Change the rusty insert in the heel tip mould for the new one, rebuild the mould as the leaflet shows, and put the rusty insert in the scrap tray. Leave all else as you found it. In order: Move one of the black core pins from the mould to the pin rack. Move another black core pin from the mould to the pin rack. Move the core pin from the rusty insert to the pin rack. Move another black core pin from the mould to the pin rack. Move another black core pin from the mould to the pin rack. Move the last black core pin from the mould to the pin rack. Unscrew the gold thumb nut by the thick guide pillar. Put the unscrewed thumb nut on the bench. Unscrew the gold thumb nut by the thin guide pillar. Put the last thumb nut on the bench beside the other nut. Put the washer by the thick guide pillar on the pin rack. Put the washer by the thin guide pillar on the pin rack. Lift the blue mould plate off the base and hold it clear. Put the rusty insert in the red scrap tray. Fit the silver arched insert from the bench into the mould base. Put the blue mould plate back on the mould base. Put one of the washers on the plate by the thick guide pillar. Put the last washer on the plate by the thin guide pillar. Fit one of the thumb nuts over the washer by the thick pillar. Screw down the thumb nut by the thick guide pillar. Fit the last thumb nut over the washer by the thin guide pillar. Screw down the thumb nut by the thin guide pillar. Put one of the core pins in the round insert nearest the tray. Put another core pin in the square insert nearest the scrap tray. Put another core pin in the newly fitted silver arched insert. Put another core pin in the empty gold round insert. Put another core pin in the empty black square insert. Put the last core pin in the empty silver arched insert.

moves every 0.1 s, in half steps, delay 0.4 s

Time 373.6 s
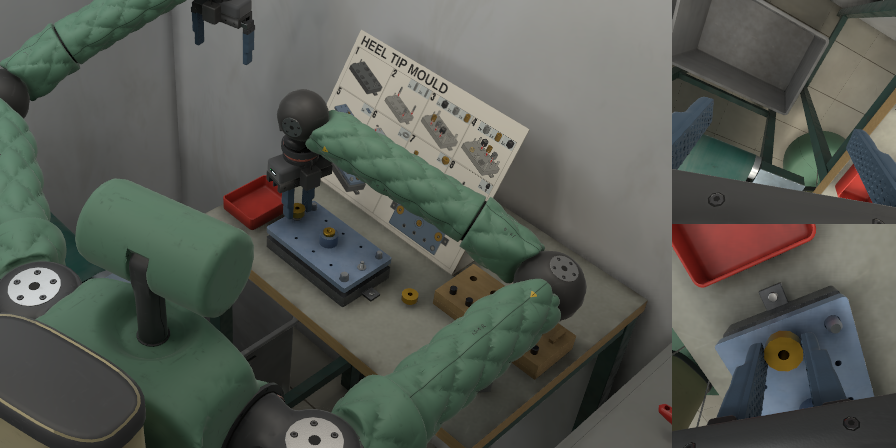C541 R498801599498600501583501556029e602780536 L458771686500600499584500445110e357768632

hold
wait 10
R499496497500512500500
R499496497500536500500
R501498498500554500500
R501498498500562500500
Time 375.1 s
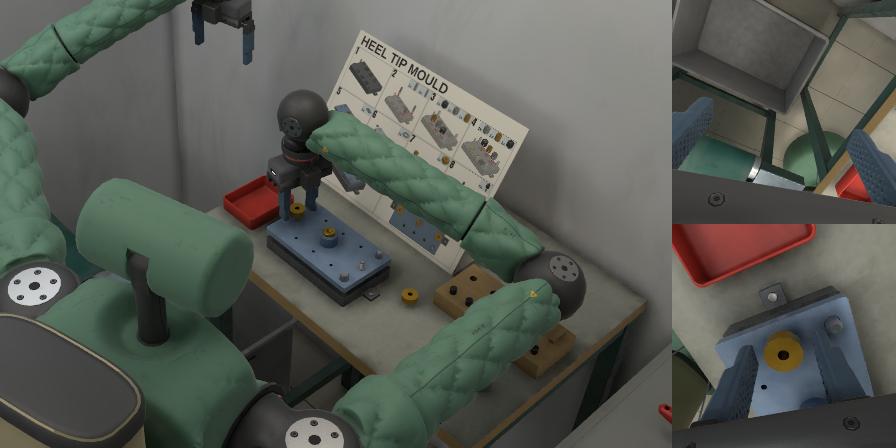C541 R498801599498600501583501556045e602780536 L458771686500600499584500445110e357768632

R499496497500564500500
R499496497500564500500
R499498497501562503500
R502498496501564503500
R502496496500564500500
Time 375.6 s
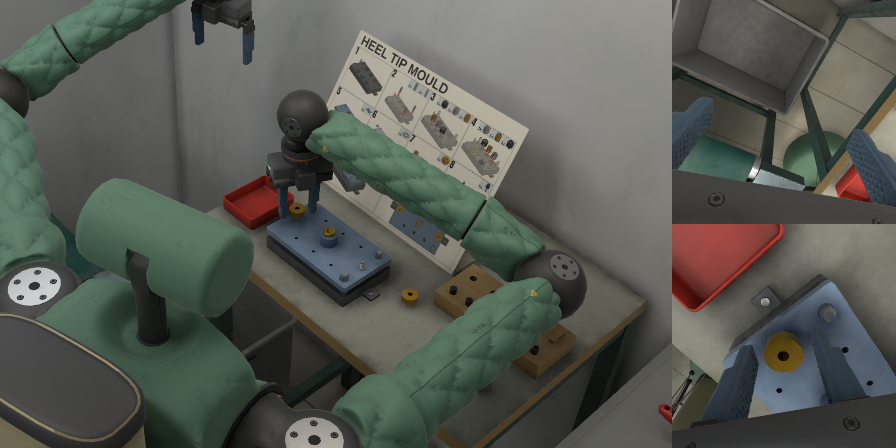C541 R498801599499600501598501519045e602779536 L458771686500600499584500445110e357768632

R501496498500562500500
R499496497500562500500
R499498497499562502500
R501498498499564502500
R502498496500562500500
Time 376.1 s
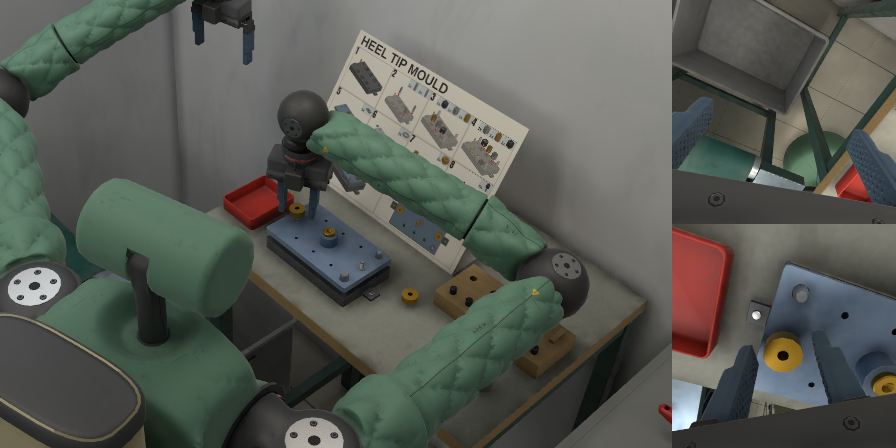C541 R498801599499600502594502467045e603778535 L458771686500600499584500445110e357768632

R502496496500562500500
R501496498500562500500
R501496498500562500500
R499498497500562500500
R499498497500564500500
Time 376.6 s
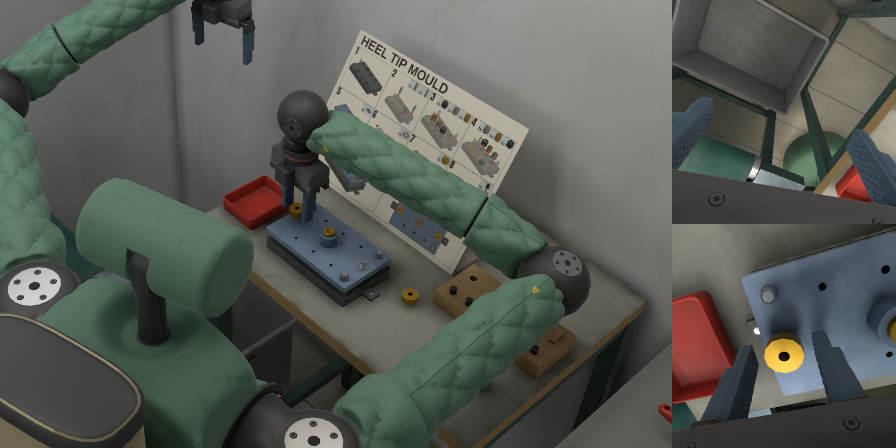C541 R498801599500600502556502418045e603776535 L458771686500600499584500445110e357768632

R499496497499562502500
R501496498501562503500
R502498496500562500500
R500498496500562500500
R499496497500562500500
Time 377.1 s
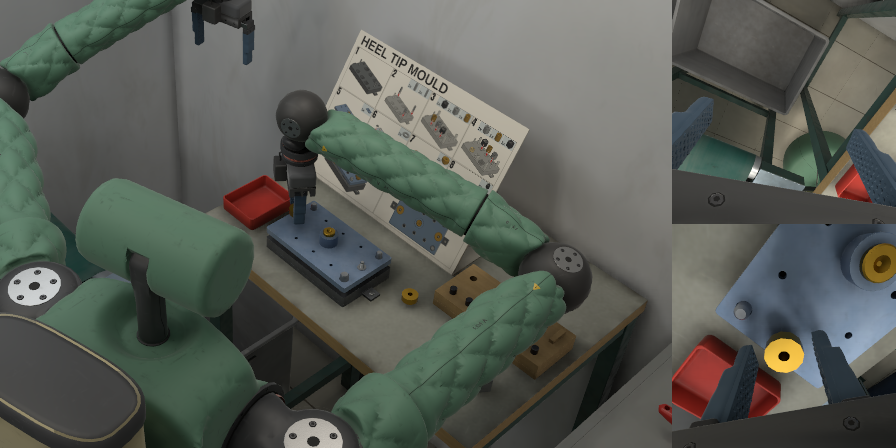C541 R499801600501600501502501400045e603774535 L458771686500600499584500445110e357768632

R501496498500562500500
R502496496500562500500
R502498496500562500500
R499498497500550500500
R499496497500528500500
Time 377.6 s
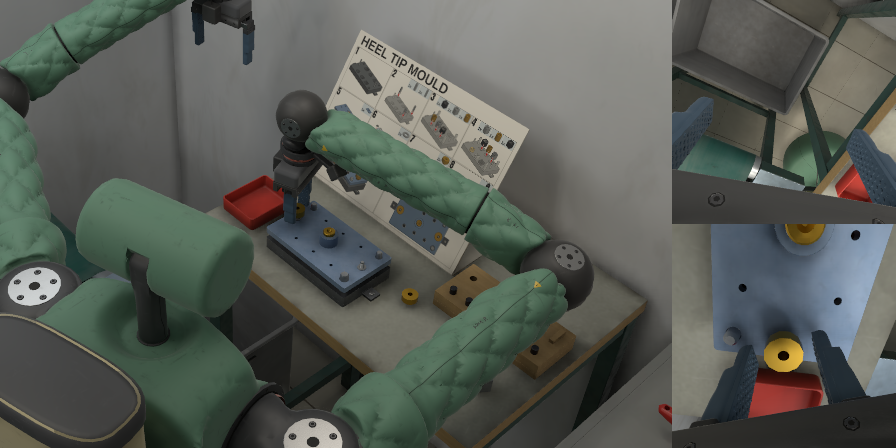C541 R499801600501600501452501412045e603772534 L458771686500600499584500445110e357768632

hold
hold
hold
R501498498
hold
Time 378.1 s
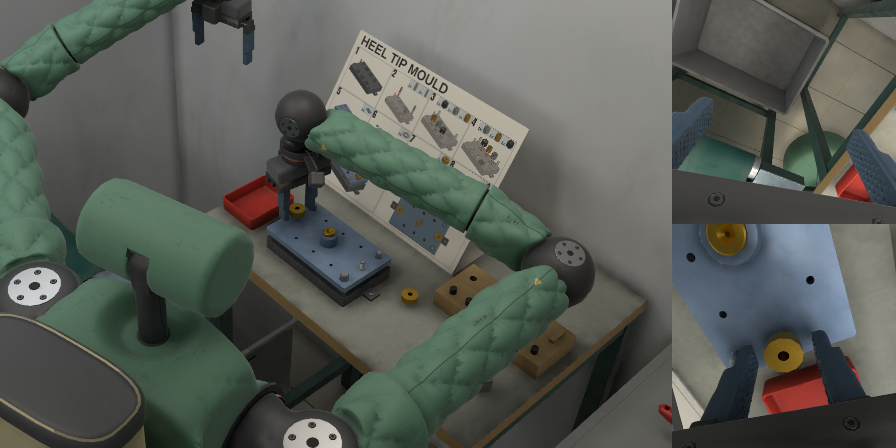C541 R499801599501600500417501444045e603770534 L458771686500600499584500445110e357768632

hold
R499496497502500501496
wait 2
R502498496500500500496
hold
R501498498500500500496
hold
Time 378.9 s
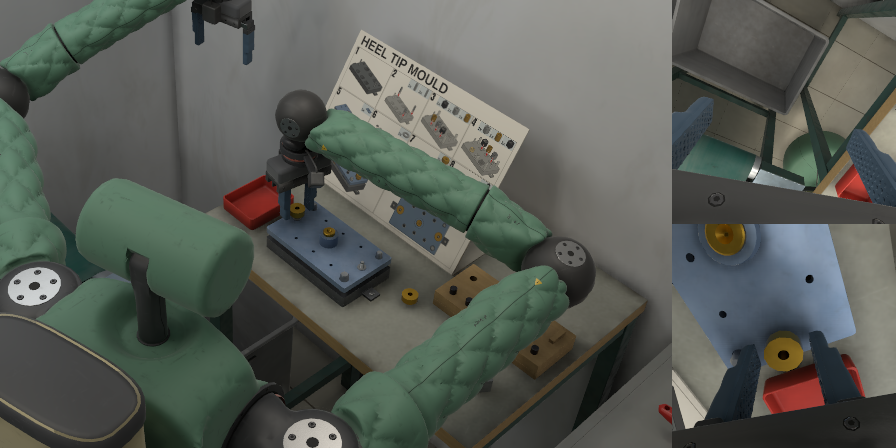C541 R499801599501600501417501444041e603771534 L458771686500600499584500445110e357768632

R499496497500500500496
hold
R502496496500500500496
hold
R502496496500500500496
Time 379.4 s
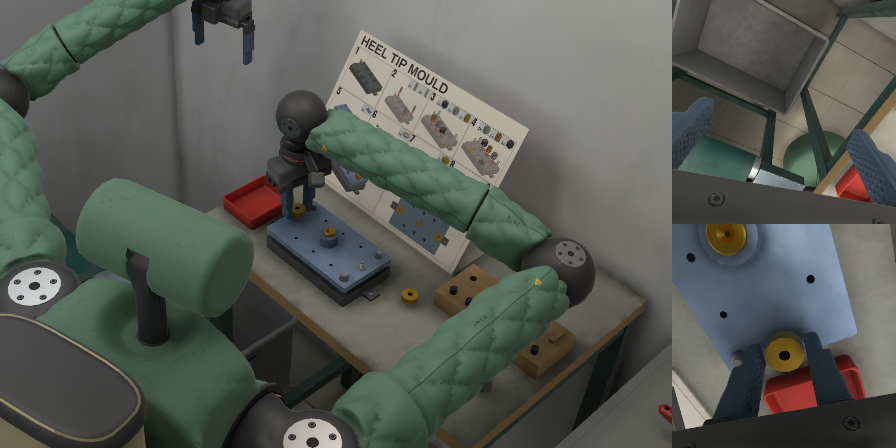C541 R499801600501600500417501444030e603771534 L458771686500600499584500445110e357768632

hold
R499496497500500500505
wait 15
R501496498500484500500
R501496498500454500500
R502496496500430500500
R502496496500420500500
R502496496500420500500
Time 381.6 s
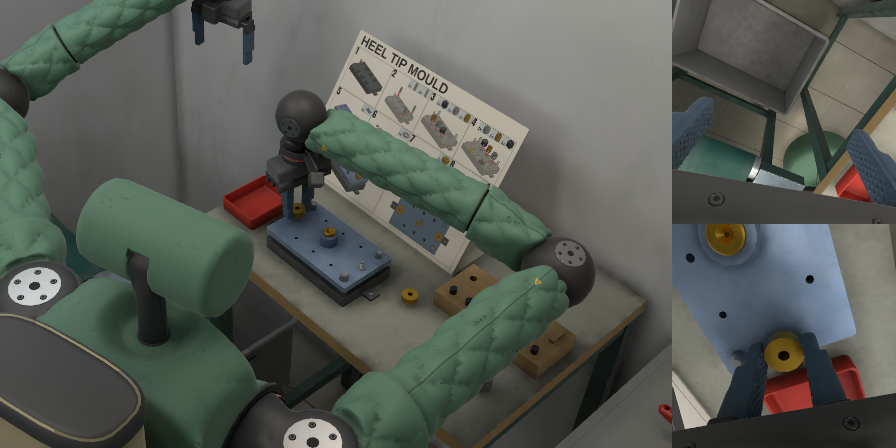C541 R499801599501600500417501444029e603771534 L458771686500600499584500445110e357768632

R499496497503420499500
R499496497503420499500
R501496498500418500500
R502496496500420500500
R502496496503420499500
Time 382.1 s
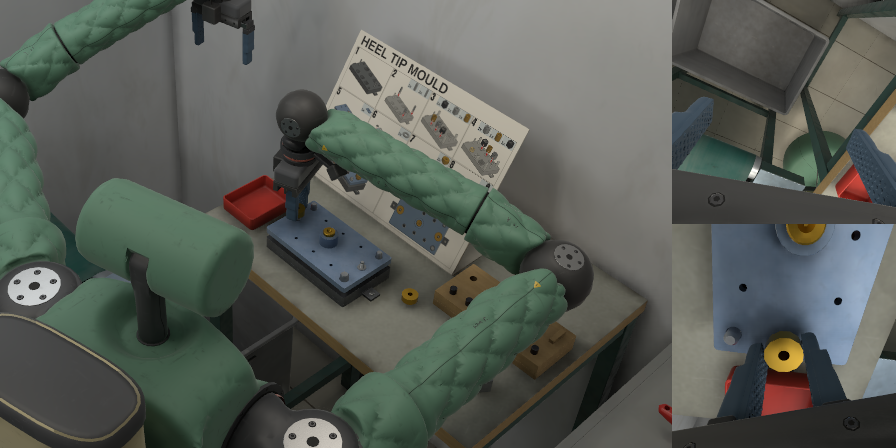C541 R499801600500600500464501407029e603773534 L458771686500600499584500445110e357768632

R502496496503420499500
R499496497503418499500
R499496497501418498500
R499496497500418500500
R499496497500418500500
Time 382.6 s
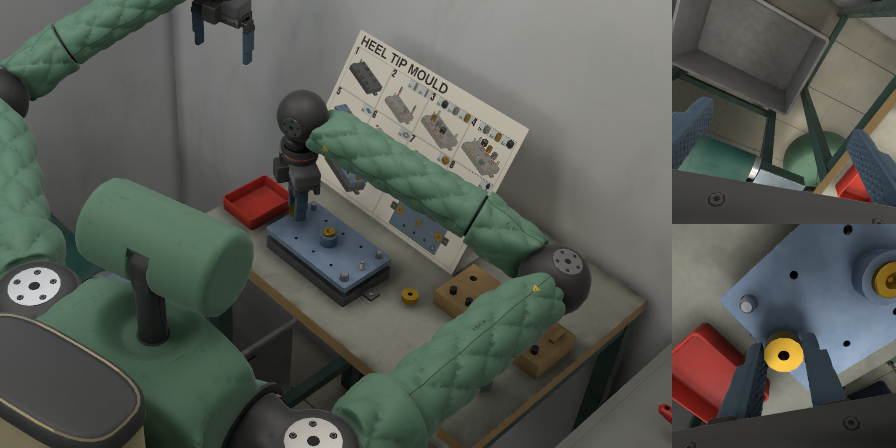C541 R498801600500600501536501407029e603776535 L458771686500600499584500445110e357768632

R499498497502418501500
R499498497503420499500
R501496498501420498500
R501496498500420500500
R499496497500418500500
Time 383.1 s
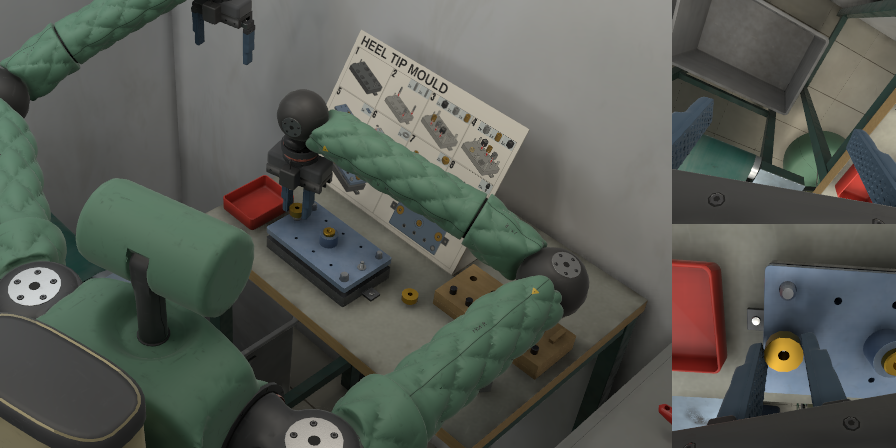C541 R498801599499600502593502463029e602778535 L458771686500600499584500445110e357768632

R499498497503418499500
R499498497503436499500
R500496496500468500500
R499496497500490500500
hold
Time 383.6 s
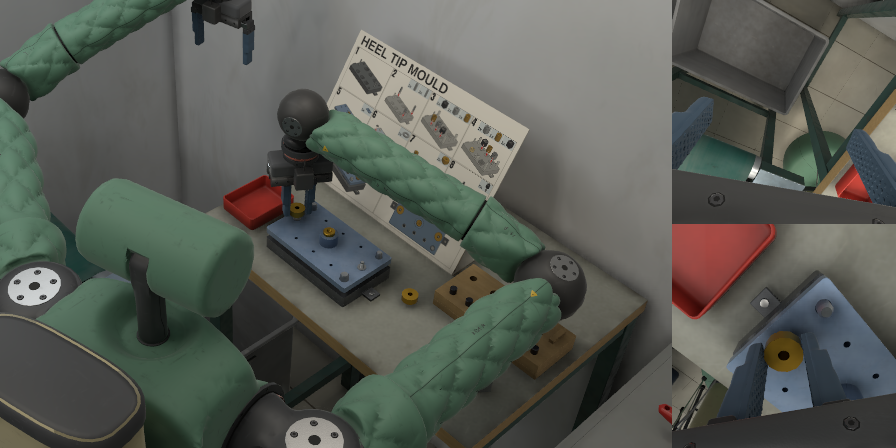C541 R498801599498600501593501537029e602780536 L458771686500600499584500445110e357768632

hold
hold
Re500496500
R501496498e503486499
R501494498 Le512506504
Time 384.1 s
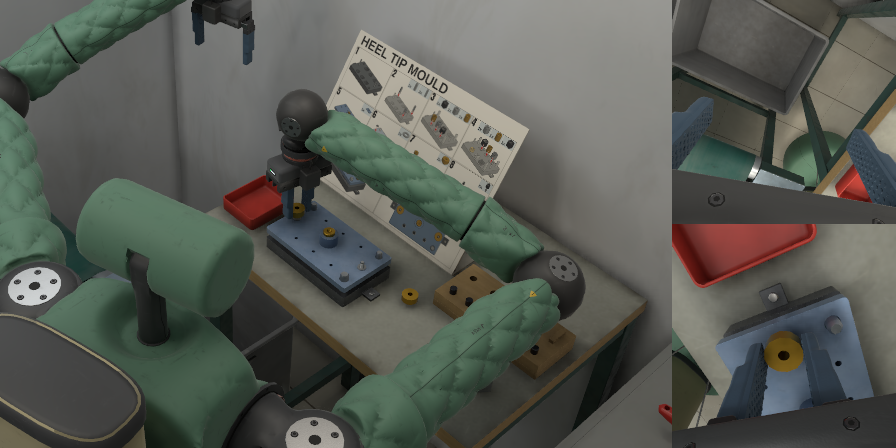C541 R498801599498600501582500557029e602780536 L458771686500600499584500445110e357768632

Re501488498
R501498498e496506503 L502496496
Le509508505
Re495514504
L499492497e505494503
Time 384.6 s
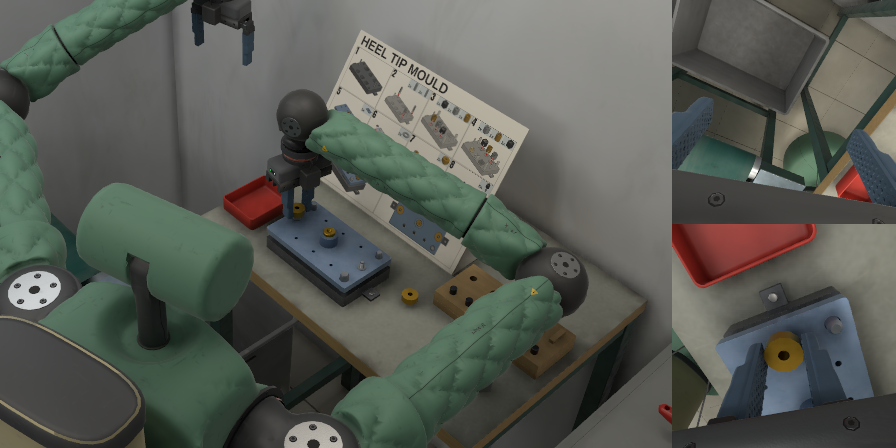C541 R498801599498600501583501556029e603776535 L458771686500600499584500445110e357769632

Re495516504
hold
R500502496
hold
hold
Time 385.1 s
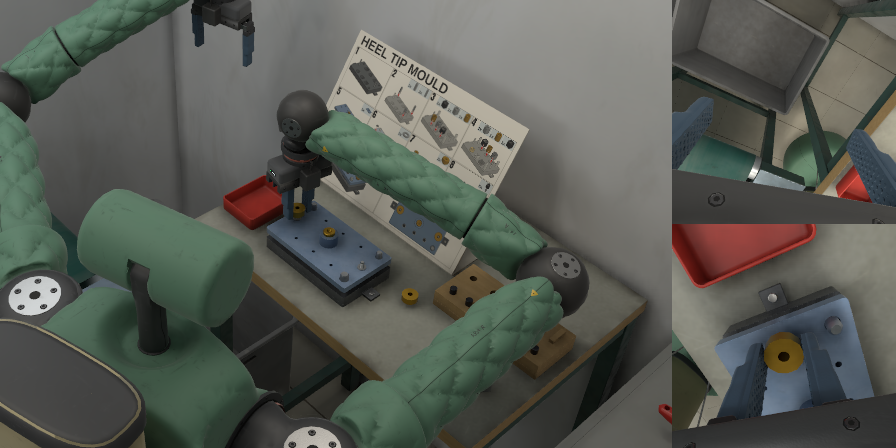C541 R498801599498600501583501556029e602776535 L458770686500600499584500445110e357769632

hold
hold
hold
Re498498504
hold
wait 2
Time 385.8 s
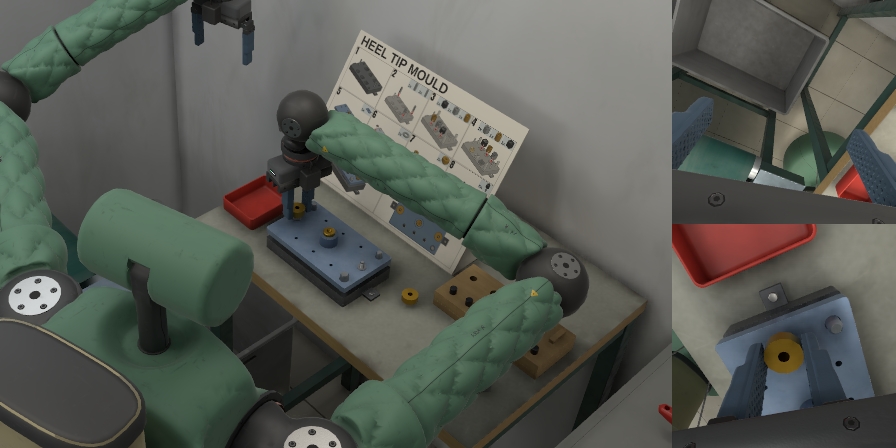C541 R498801599498600502583501556029e602778535 L458771686500600499584500445110e358770632

hold
hold
R500496496500500500516
hold
R501498498
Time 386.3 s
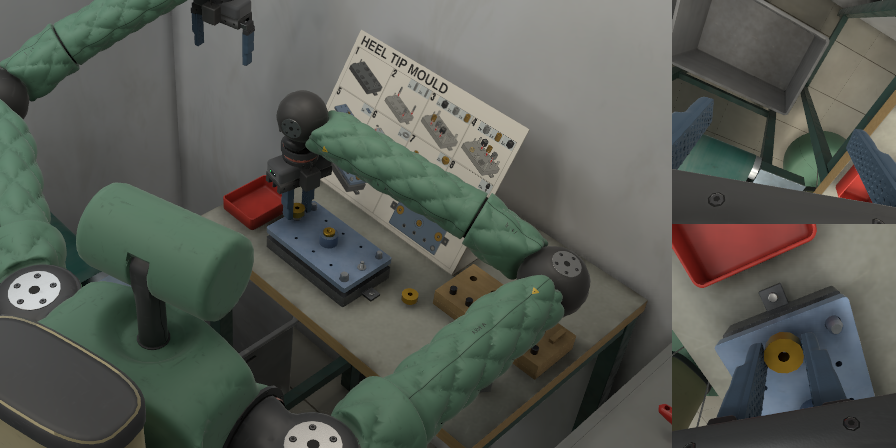C541 R498801599498600502583501556029e603777535 L458771686500600499584500445110e357768632

hold
hold
hold
hold
hold
hold
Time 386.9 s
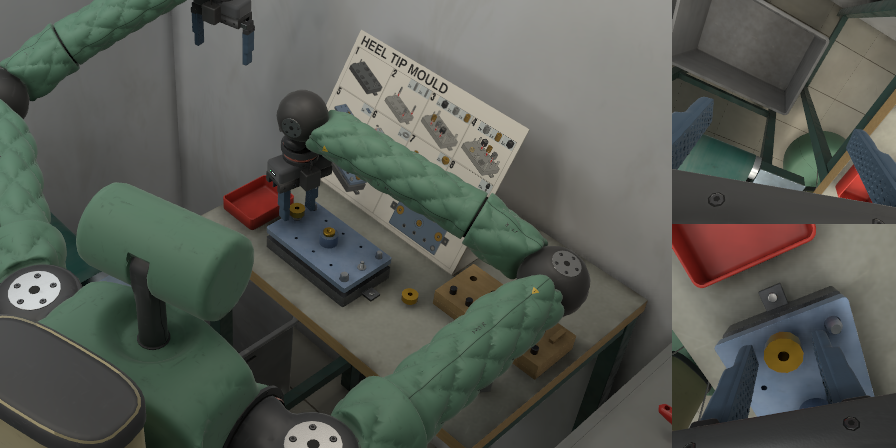C541 R498801599498600501583501556045e603777535 L458771686500600499584500445110e357768632

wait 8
Re499498502
Le512504504
Re501486498
hold
R500490500e501476498
hold
Re500492500
hold
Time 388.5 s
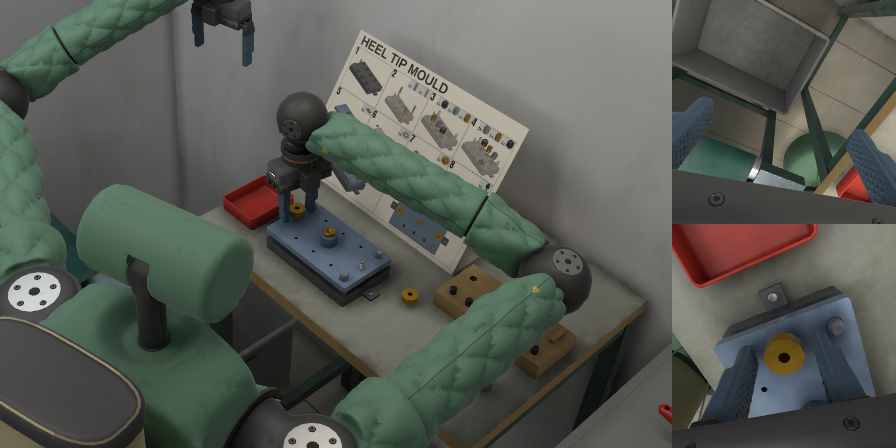C541 R498801599498600501583501556045e603773534 L458771686500600499584500445110e357768632

hold
hold
R500496496500504500500
R500496496500526500500
R501496498500550500500
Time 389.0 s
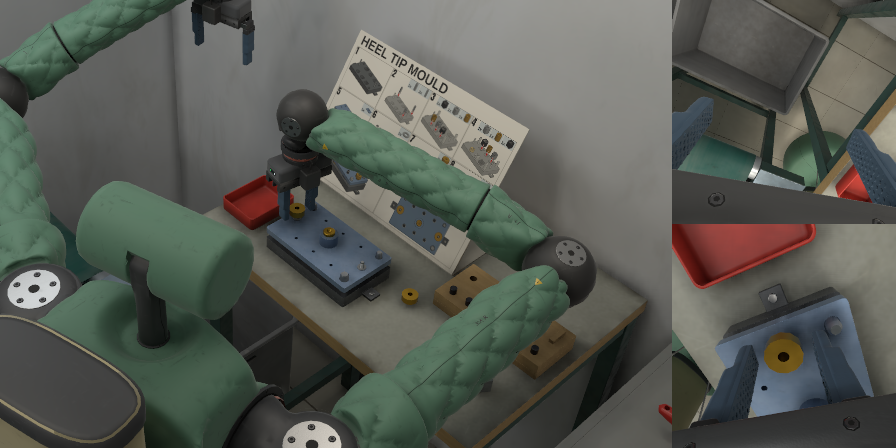C541 R498801599498600501583501556045e604770534 L458771686500600499584500445110e357768632

R501496498500560500500
R499496497500564500500
R500498496500562500500
R502498496500562500500
R502498496501562503500
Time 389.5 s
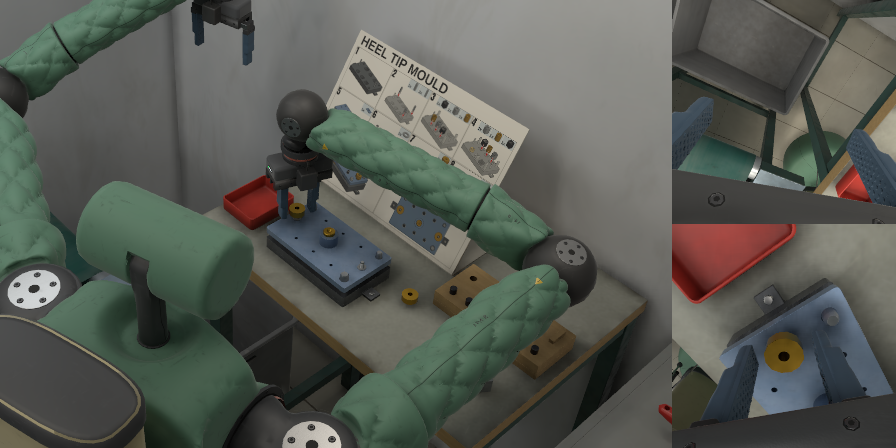C541 R498801599499600502596501529045e604769534 L458771686500600499584500445110e357768632

R499496497501562503500
R499496497500562500500 L502496496
R498496499500564500500
R501498498500562500500
R501498498499562502500
